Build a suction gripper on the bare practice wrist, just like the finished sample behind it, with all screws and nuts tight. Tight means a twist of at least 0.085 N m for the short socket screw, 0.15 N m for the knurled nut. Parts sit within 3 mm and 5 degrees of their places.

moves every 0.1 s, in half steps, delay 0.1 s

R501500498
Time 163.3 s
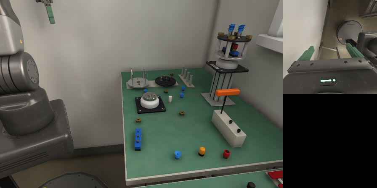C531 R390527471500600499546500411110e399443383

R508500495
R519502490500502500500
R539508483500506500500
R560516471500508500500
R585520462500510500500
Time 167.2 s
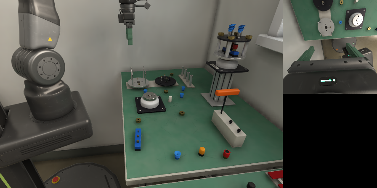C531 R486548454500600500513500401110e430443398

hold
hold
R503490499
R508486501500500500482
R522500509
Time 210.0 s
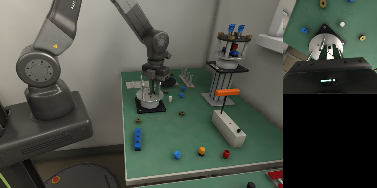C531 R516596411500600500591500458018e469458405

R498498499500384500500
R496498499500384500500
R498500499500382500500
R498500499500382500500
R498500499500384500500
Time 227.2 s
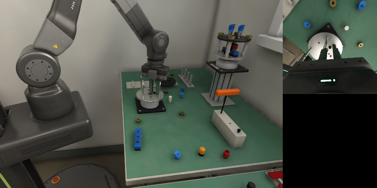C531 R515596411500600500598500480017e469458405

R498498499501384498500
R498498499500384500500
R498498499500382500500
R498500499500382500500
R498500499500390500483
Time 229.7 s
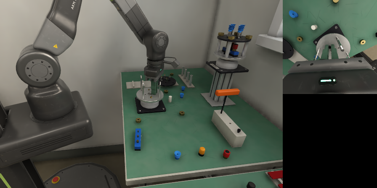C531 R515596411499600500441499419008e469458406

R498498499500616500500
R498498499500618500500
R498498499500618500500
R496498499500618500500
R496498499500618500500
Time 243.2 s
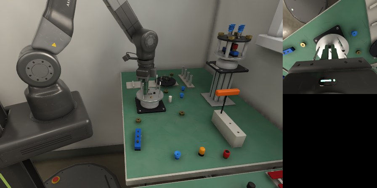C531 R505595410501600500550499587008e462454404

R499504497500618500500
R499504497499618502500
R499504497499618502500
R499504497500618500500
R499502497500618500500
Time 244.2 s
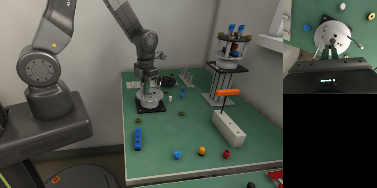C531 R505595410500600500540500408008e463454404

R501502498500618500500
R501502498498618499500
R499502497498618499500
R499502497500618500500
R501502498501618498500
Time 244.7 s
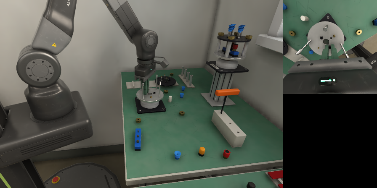C531 R505595410499600500436499423008e463454405

R499502497500620500500
R499502497500618500500
R499502497498618499500
R499502497498618499500
R499502497500618500500
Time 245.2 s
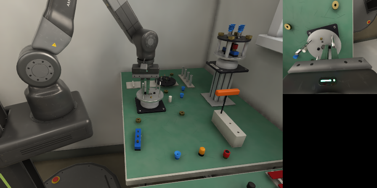C531 R505595410500600500403500523008e463454405

R499502497500612500514
R500502496500576500509
hold
R501502496498464499500
R500500500498410499500
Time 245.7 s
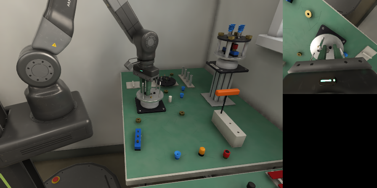C531 R505595410500600500422499562017e463455405

R497498501500386500500
R496500499500382500500
R498500499500382500500
R498498499500382500500
R498498499502382501500
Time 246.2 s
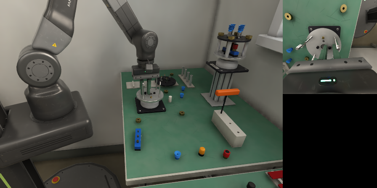C531 R505595410500600500409499458017e463455405

R498500499502382501500
R500500500500382500500
R500498500500380500500
R498498499500380500500
R498498499500382500500
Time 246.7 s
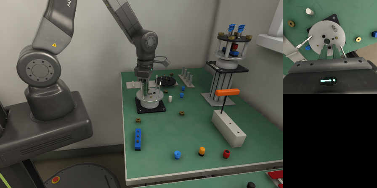C531 R505595410500600500499500400017e463454405

R498500499500382500500
R499500502500382500500
R500500500500382500500
R498500499500382500500
R499500497500382500500
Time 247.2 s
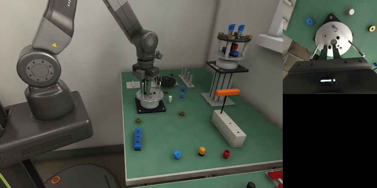C531 R505596410500600500590500456017e463455405

R498498499500382500500
R500498500500382500500
R500498500500382500500
R499500497500382500500
R496500499500382500500
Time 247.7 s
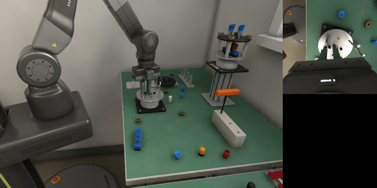C531 R505595410500600500579500562017e463455405

R498500499500382500500
R500498500500388500483
R500498500502424501500
R498498499502472501500
R496500499500538500500
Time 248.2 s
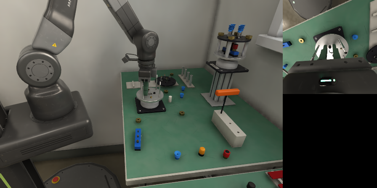C531 R505595410500600500512500599017e463455405

R496500499500592500500
R497500497500614500500
R497500497500618500500
R498500499500618500500
R498500499500618500500
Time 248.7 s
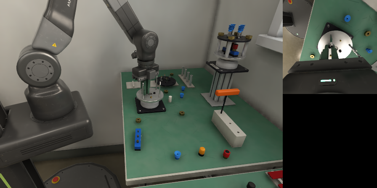C531 R505595410500600500590500543008e463455404

R498500499500618500500
R500500500500620500500
R500500500500620500500
R500500500500618500500
R503500499500618500500
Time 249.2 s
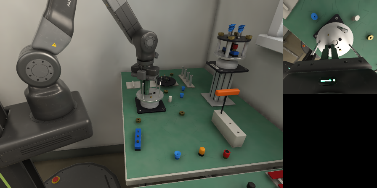C531 R505596410500600500577500437008e463454405

R503500499500618500500
R503500497500618500500
R503500497500618500500
R501502496500618500500
R501502496498618499500
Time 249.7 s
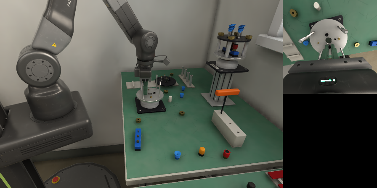C531 R505596410499600500477500403008e463455405

R501502496498618499500
R501502496498620499500
R501502496498620499500
R500502496498618499500
R500502496498618499500
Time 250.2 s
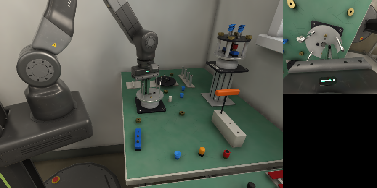C531 R505596410499600500402499479008e463455405

R500502496498618499500
R500502496500618500500
R500502496500612500514
R498502495498576499509
R498502495498536499500
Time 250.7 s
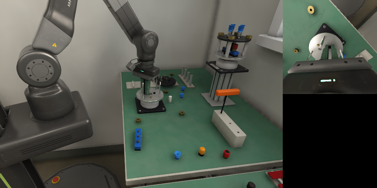C531 R505596411500600501429499570008e463455405

hold
hold
R498500499500500500500
hold
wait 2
R501498498500450500500
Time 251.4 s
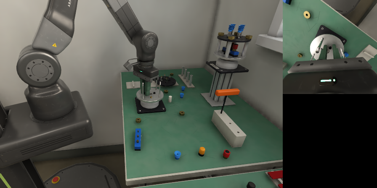C531 R505596410500600501433499574017e463455405

R501498498500402500500
R500498500500386500500
R497498501500384500500
R497498501500382500500
R498498499500382500500
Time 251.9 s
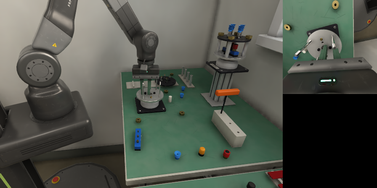C531 R505596410499600500402499480017e463455405

R500498500500384500500
R501500498500384500500
R499500497500384500500
R498500499500384500500
R498498499500382500500
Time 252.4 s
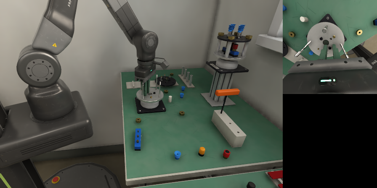C531 R505596410500600500474499404017e463455405

R498498499500382500500
R498498499500384500500
R500498500500384500500
R498498499500384500500
R498498499500382500500
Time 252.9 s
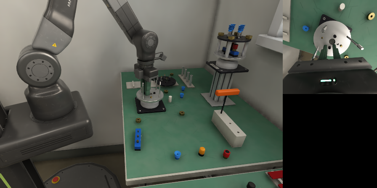C531 R505596410500600500575500433017e463455405

R498498499500382500500
R499498502500384500500
R497498501500384500500
R497498501500384500500
R498500499500384500500
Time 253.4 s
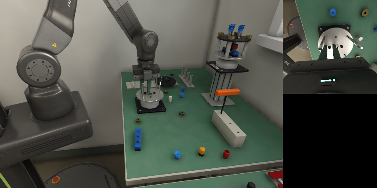C531 R505595410500600500593500537017e463455405

R498500499500382500500
R498500499500382500500
R498500499500384500500
R499500497500384500500
R499500497500390500483
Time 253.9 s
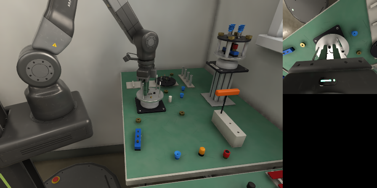C531 R505596410500600500508500600017e463455405

R499500497500426500500
R498498499
R498498499501538498500
R498498499501592498500
R496500499502614501500
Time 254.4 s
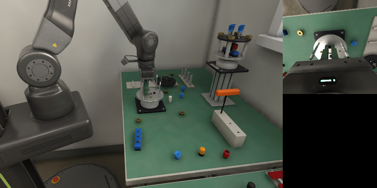C531 R505596410501600500508500600009e463455405

R496500499502618501500
R496500499500618500500
R497500501500618500500
R497500501500618500500
R497500501500618500500
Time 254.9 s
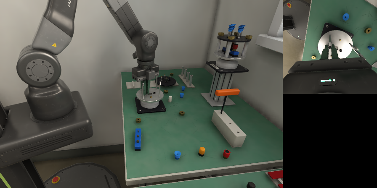C531 R505596410501600500593499536009e463455405

R497500501500618500500
R497498501500618500500
R500498500500618500500
R500498500502620501500
R500498500500620500500
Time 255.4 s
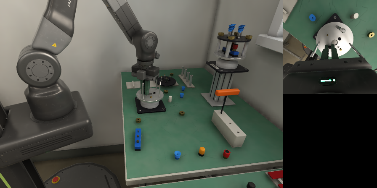C531 R505596410500600500572500431009e463455405

R502498501500618500500
R503500499501618498500
R503500499501618498500
R503500499500618500500
R503500497500618500500
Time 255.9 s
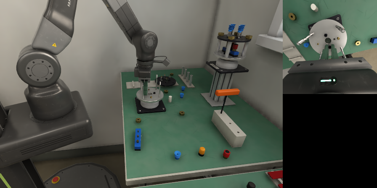C531 R505596410499600500469500405009e463455405

R503500497499618497500
R503500497499618497500
R503500497500618500500
R501500496500618500500
R501500496498618499500
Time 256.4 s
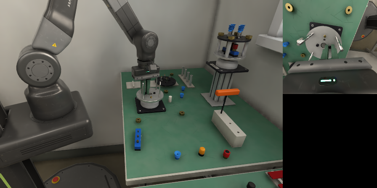C531 R505596410499600501401499486009e464455405

R501500496498612499515
R500500496498576499509
R500500496499528497500
R500500496499462497500
R499500497500408500500
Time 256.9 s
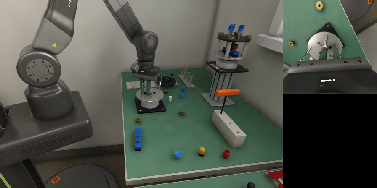C531 R505596410500600500404500530018e463455405

R498498499500384500500
R497498501500380500500
R497500501500382500500
R500500500500382500500
R500498500500382500500
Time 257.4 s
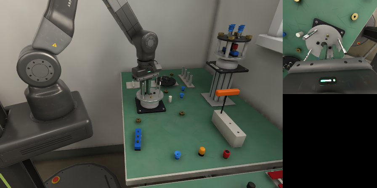C531 R505596410499600500431500427018e463455405

R500498500500382500500
R498498499500382500500
R498500499500382500500
R498500499500382500500
R498498499500382500500
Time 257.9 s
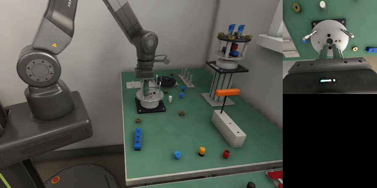C531 R505596410500600500535500406018e463455405

R498498499500382500500
R499498497500382500500
R499498497500382500500
R498498499500382500500
R500500500500382500500
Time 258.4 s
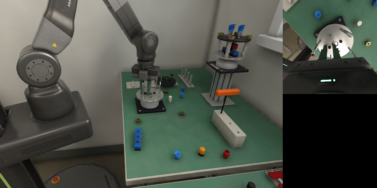C531 R505596410500600500600500491018e463455405

R500500500500380500500
R498500499500380500500
R498498499500382500500
R498498499500382500500
R498498499502382501500
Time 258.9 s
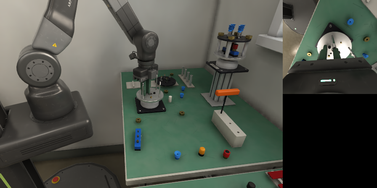C531 R506596410500600500551500586018e463455405

R498498499502382501500
R498498499501390498482
R498500499501424498500
R498500499500464500500
R498500499500488500500
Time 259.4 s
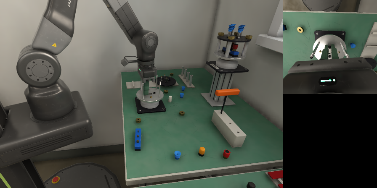C531 R505596410500600500473500596009e463455405

hold
hold
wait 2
R498500499500550500500
R499500497500598500500
R498500499500614500500
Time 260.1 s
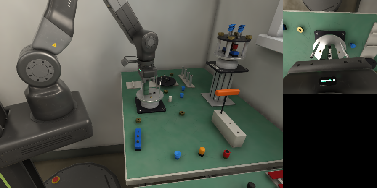C531 R505596410500600500497500600008e463455405

R498500499500616500500
R498500499500618500500
R498500499500618500500
R500500500500616500500
R500500500500616500500
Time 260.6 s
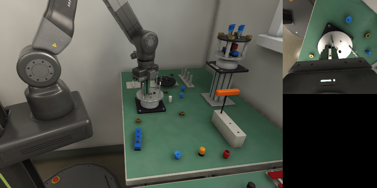C531 R505596410500600500588500547008e463455405

R499500502500616500500
R499500502500616500500
R500500500500618500500
R500500500500618500500
R500500500500616500500
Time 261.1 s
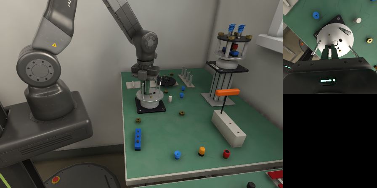C531 R505596410500600499582500442008e463455405

R500500500501616498500
R502500501501616498500
R503500499500616500500
R503500499500618500500
R503498499501618498500
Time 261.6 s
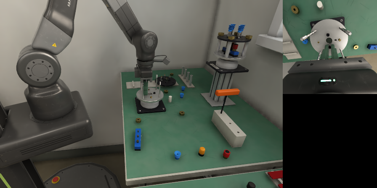C531 R505596410499600500485500401008e463455405

R503500499501616498500
R503500499500616500500
R501500498500618500500
R501500498498618499500
R501500496498616499500
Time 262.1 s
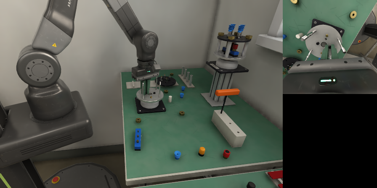C531 R505596410499600501405499470008e463455405

R501502496498616499500
R501502496499616497500
R500502496499610497514
R500502496500574500509
hold
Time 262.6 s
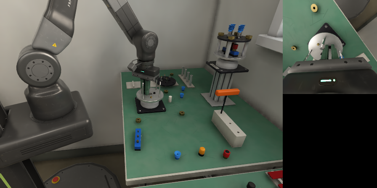C531 R505596410500600501426500567008e464455405

R500502496498462499500
R500502496498408499500
R500502496500384500500
R500500496500380500500
R499500497500380500500
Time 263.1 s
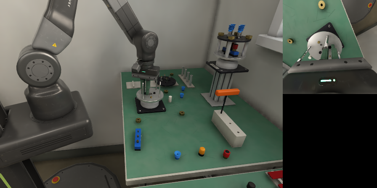C531 R505596410499600500401499513017e464455405

R498498499500380500500
R498498499500382500500
R498498499500382500500
R498500499500382500500
R498500499500382500500
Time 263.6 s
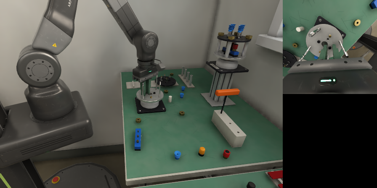C531 R505596410499600500446499416017e464455405

R498498499500382500500
R498498499500382500500
R498498499500380500500
R500500500500380500500
R500500500500382500500
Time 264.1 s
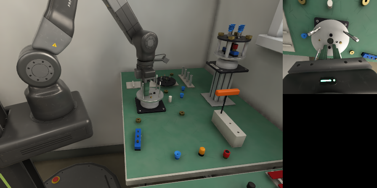C531 R505596410500600499553500415017e463455405

R498498499500382500500
R498498499500382500500
R498498499500382500500
R500498500500382500500
R500498500500382500500
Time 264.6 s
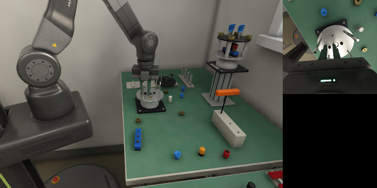C531 R505596410500600500599500510017e463455405

R498500499500382500500
R498500499500382500500
R498500499500382500500
R498498499500388500483
R498498499500424500500
